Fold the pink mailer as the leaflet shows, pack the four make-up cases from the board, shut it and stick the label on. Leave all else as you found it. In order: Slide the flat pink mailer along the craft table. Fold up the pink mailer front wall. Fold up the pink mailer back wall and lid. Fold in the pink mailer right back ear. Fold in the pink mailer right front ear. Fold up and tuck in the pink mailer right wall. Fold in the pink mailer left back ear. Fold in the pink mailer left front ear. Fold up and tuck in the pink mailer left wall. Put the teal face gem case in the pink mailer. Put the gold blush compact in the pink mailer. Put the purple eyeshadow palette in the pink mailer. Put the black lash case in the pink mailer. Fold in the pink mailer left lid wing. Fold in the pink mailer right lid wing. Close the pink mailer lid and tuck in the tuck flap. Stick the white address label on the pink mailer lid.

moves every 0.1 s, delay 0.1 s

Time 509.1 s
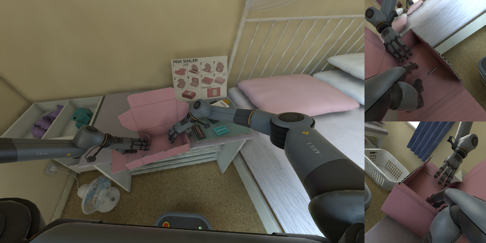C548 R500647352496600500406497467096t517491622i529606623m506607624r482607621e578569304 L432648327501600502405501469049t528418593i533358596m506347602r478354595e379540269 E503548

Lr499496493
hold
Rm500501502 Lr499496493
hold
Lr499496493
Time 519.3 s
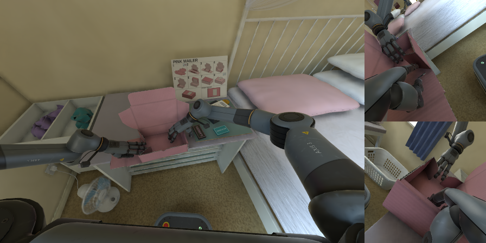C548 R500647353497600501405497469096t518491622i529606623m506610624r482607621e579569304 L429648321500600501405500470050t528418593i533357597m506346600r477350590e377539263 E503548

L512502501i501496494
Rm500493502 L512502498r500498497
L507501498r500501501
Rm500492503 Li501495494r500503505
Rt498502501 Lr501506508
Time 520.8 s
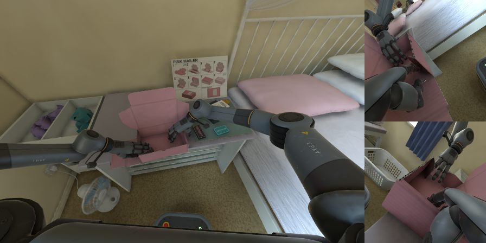C548 R500647353496600501405497469096t517490622i529606623m506609624r482607621e579569304 L435648321500600501405501468046t528418593i533364603m506347601r478357598e378540265 E503548

Lt500500499i501493492r500499499
Li501489487
Rm500488503 Li501490487
Lt500500499i501491487
Li501496493
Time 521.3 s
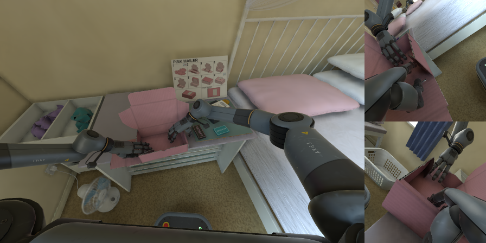C548 R500647353496600501405497468096t517491621i529606623m506608624r482607621e578569304 L435648321500600501405501468052t528418592i534353591m506347601r478356597e378540265 E503548

Rm500488503 Lt500500501i500502502
Rt501501501m500487503 Li499507510
Li499505508
Li499504506
Li499505506
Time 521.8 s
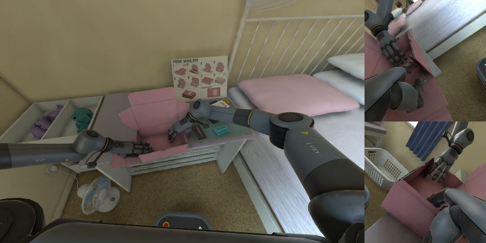C548 R499647353496600501405497468096t517490622i529606623m506607624r482607621e579569304 L435648321500600501405501468050t528418592i534356594m506347601r478356597e378540265 E503548

Li499506507
Li499505506
Rt501502500 Li500501501
Li500496496
Li501492490
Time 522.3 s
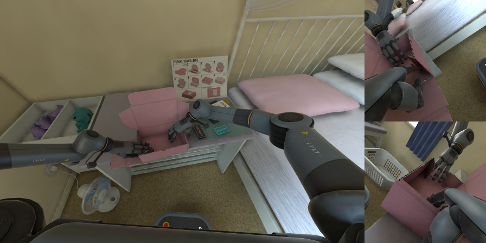C548 R499647353496600501405497468096t517490622i529606623m506607624r482607621e578569304 L435648321500600501405501468047t528418592i533362602m506347601r478356597e378540265 E503548

Rt501503501
Li501496494
Li501495494
Rm500487503
Li501496494
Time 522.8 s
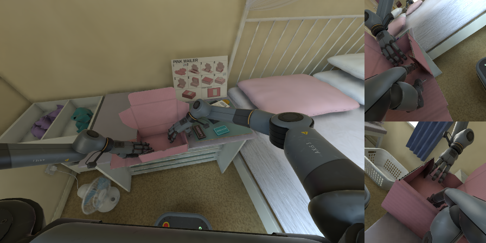C548 R499647353496600501405497468096t517490622i529606623m506607624r482607621e578569304 L435648321500600501405501468051t528418593i534354593m506347601r478356597e378540265 E503548

hold
Rt501502500 Li500501501
Li500504505
Rt501502501 Li499507508
Li499510512
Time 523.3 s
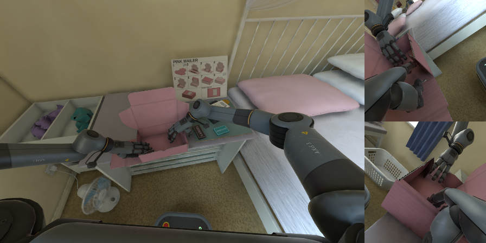C548 R499647353496600501405497468096t517490622i529606623m506608624r482607621e578569304 L435648321500600501405501468051t528418593i534355593m506347601r478356597e378540265 E503548

Li499510511
Li499508508
Rt501501500 Li500501500
Li501492491
Li501488487
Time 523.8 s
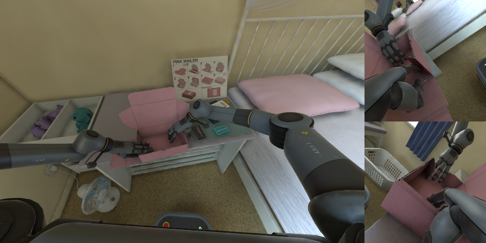C548 R499647353496600501405497468096t517490622i529606623m506607624r482607621e578569304 L435648321500600501405501468046t528418592i532365604m506347601r478356597e378540265 E503548

Li501489487
Lt500500499i501491488
Li501495493
Li500501501
Li499507509
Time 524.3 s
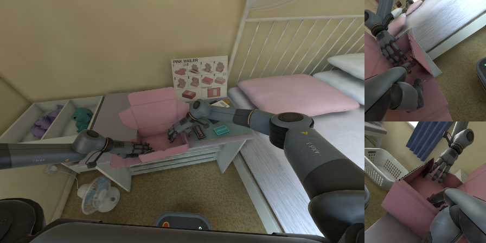C548 R499647353496600500405497468096t517490622i529606623m506607624r482607621e578569304 L435648321500600501405501468053t528418592i534351587m506347601r478356597e378540265 E503548

Lt500500501i499507510
Li499505507
Li499505506
Li499505506
Li500503503
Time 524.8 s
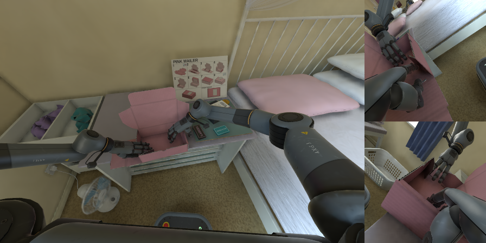C548 R499647353496600501405497468096t517490622i529606623m506607624r482607621e578569304 L435648321500600501405501468048t528418592i533360600m506347601r478356597e378540265 E503548

Li500499498
Li501494493
Li501492490
Li501492489
Li501494491
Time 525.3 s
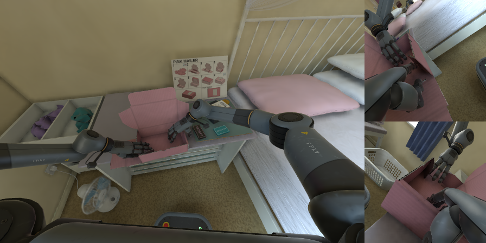C548 R499647353496600500405497468096t517490622i529606623m506607624r482607621e578569304 L435648321500600501405501468050t528418593i534356594m506347601r478356597e378540265 E503548

Li500498497
Li500503505
Li499505507
Li499505507
Li499507509
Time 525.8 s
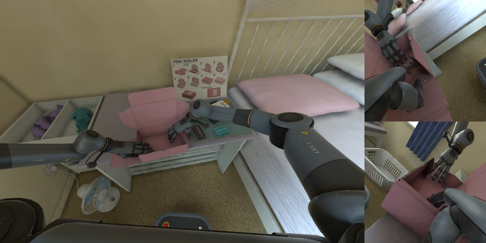C548 R499647353496600501405497468096t517490622i529606623m506607624r482607621e578569304 L435648321500600501405501468050t528418593i534356595m506347601r478356597e378540265 E503548

Li499506508
Li499505506
Li500498498
Li501495494
Rm500488504
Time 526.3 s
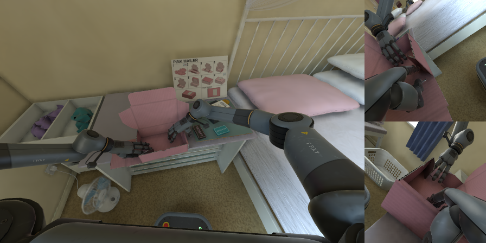C548 R499647353496600500405497468096t517490622i529606623m506607624r482607621e578569304 L435648321500600501405501468048t528418593i533361601m506347601r478356597e378540265 E503548

L493500500500503500500i501495494
L480500497500506499500i501495494
R504516497t501501500 L469500494500507498500i501495494
Rm500487502 L466500491500506497500i501496494
Rt501501500 L467500490501503497500i501496494
